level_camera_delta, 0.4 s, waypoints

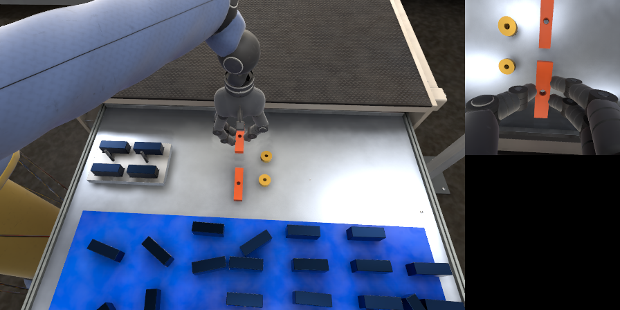R 5 587 402, 1 100 1, -100 1 6, 16, tips 0 -19 176, 15 19 178, -15 19 178. Base. Camera 670, -2 86 50, 100 3 0

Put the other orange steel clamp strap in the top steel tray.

R499538500500500500485t500518493i500483494m500483493 B500500500
